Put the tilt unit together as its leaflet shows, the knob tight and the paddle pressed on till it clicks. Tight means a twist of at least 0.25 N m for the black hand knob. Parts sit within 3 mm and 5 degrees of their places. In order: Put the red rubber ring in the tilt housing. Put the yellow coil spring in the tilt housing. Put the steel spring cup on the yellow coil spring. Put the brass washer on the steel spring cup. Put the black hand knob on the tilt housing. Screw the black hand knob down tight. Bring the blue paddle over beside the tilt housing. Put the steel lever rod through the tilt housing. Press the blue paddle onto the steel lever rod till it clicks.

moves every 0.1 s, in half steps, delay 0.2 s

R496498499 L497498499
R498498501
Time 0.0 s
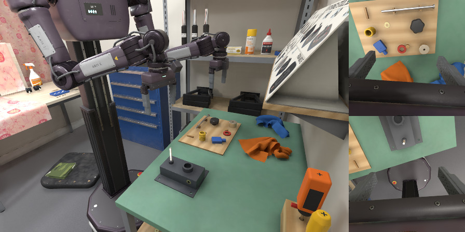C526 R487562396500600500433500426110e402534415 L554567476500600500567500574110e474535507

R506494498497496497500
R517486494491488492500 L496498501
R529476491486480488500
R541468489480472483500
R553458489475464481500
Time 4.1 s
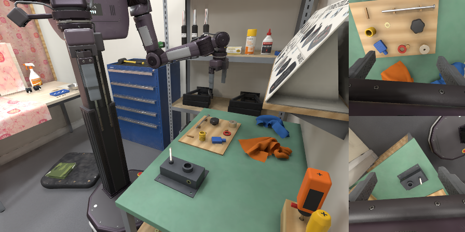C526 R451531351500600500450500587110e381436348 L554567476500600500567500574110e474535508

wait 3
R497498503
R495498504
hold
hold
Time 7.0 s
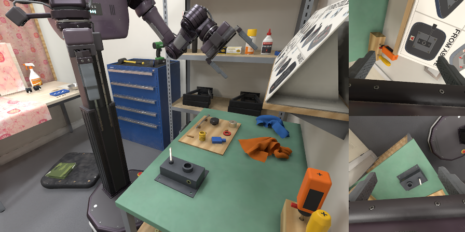C526 R451531351500600500450500587110e381436348 L552525397564560452563424488110e503521507

L426502473505556482500e559420532
L429516489505552490500e552418530
L434520496504546501500e543420524
L440520503503542510500e535422518
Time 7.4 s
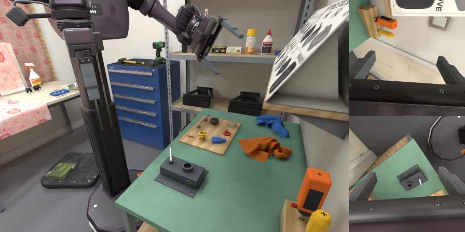C526 R451531351500600500450500587110e381436348 L537520385549549427536413466110e518504514

L446518509501538516500e529424518
L454520521502534520500e521430520
L463520535505530523500e516430522
L471520547509524527500e511432526
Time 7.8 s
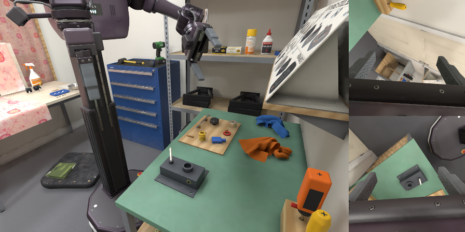C526 R451531351500600500450500587110e381436348 L524525385521552417528416454110e526487519

L476520556509520529500e504438526
L474520557513518527500e502446520
L472520551520516523500e505452503
L472522543528516514500e510458480
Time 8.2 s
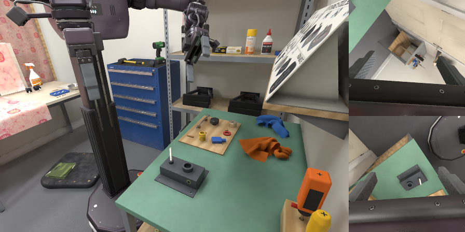C526 R451531351500600500450500587110e381436348 L517530395495559419534425444110e528473525

L476526537533516506500e516458463
L485526538538514500500e516456457
L498520545539510498500e511450456
L508514550538506494500e507450458
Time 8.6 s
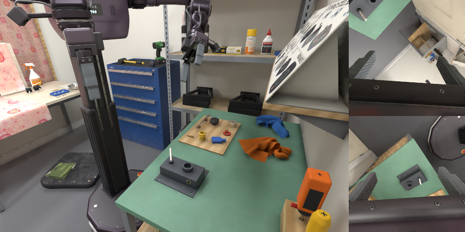C526 R451531351500600500450500587110e381436348 L512535405479572434534442426110e529463524

L518508555537502492500e503450463
L525502557537498490500e500452462
L531496557534496489500e497454465
L534490554532494488500e495448472
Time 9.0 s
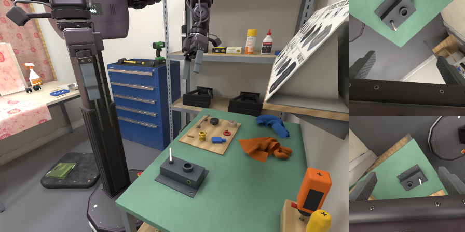C526 R451531351500600500450500587110e381436348 L514539415479588458529464411110e530452516

L536486552530492488500e493454473
L534482548526492489500e492460475
L531480545522492491500e491464480
L528480541520492489500e492468482
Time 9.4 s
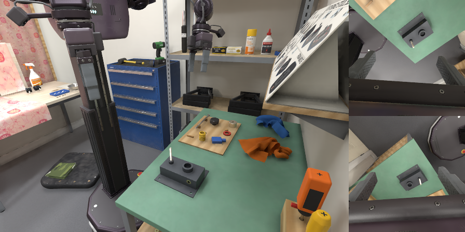C526 R451531351500600500450500587110e381436348 L522537427488597480531484406110e529442511

L524480536518492490500e493472483
L521482531515492493500e493478485
L516486524511494494500e494482487
L510490518507496496500e496490489
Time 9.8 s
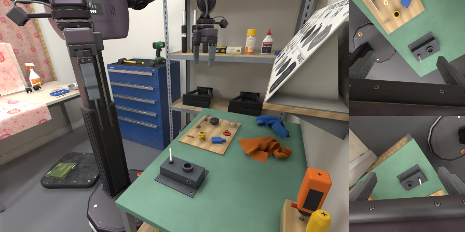C526 R451531351500600500450500587110e381436348 L529533436496600494536496407110e527435509

L504492511503498497500e498494492
hold
hold
L498500501
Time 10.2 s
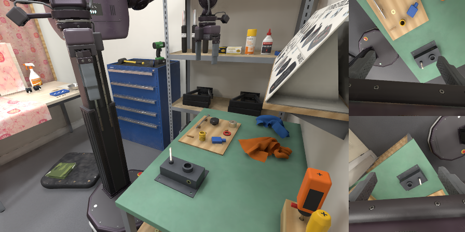C526 R451531351500600500450500587110e381436348 L532531440500600500540500408110e526432509

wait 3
L497498503
L495498504
hold
hold
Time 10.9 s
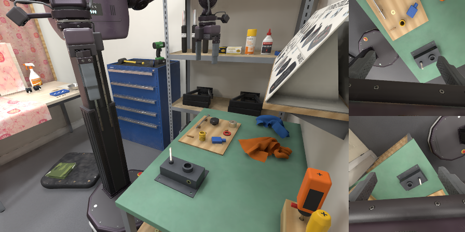C526 R451531351500600500450500587110e381436348 L532531440500600500539500408110e526432509

L499498503
hold
R498500501 L499500503
R499508503e506510500 L499508503e501508491
R497518503e506520500 L498518501e501520491
R496528501e504530501 L498528501e501532491
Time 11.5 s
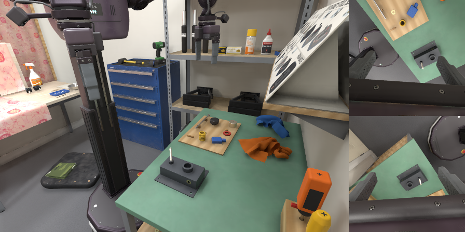C526 R451531351500600500450500587110e381436348 L531531440500600500539500408110e526432509

R498536501e506538500 L498536501e501538491
R499546503e508544499 L499546503e501542491
R499550503e508546499 L499550503e503546491
R499544503e506544500 L497544503e502546493
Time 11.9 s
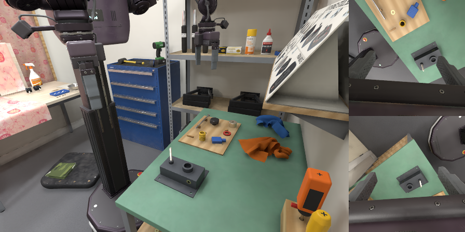C526 R451537351500600500450500587110e381442348 L531537440500600500539500408110e526438509

R499542503e506544500 L497540503e502544493
R496538501e504540501 L497536503e502542493
R496538501e504540501 L498538501e501540491
R499538503e506542500 L498540501e501542491
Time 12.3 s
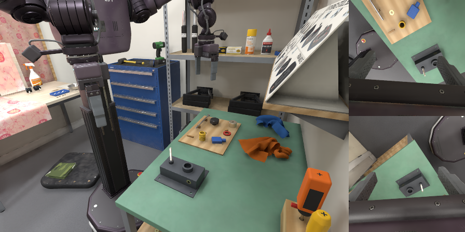C526 R451548351500600500450500587110e381452348 L531548440500600500539500408110e526448508

R499538503e506542500 L499538503e500542494
R498538501e506540500 L499538503e500542494
R498540501e506542500 L499540503e501542491
R499538503e506540500 L499538503e502540493
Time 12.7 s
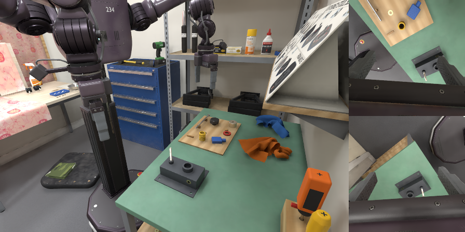C526 R451557351500600500450500587110e381461348 L531557440500600500539500408110e526457508

R499536503e504538501 L498534501e500538494
R499538503e504540501 L496538501e501542491
R496540501e504542501 L497540503e502542493
R498538501e504540501 L499538503e500540494
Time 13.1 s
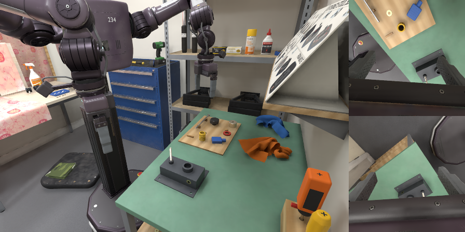C526 R451565351500600500450500587110e381470348 L531565440500600500539500408110e526465508

R499540503e504542501 L498540501e500542494
R499542503e506544500 L498542501e502546493
R498540501e504542501 L499540503e502544493
R498534501e504540501 L499536503e500540494
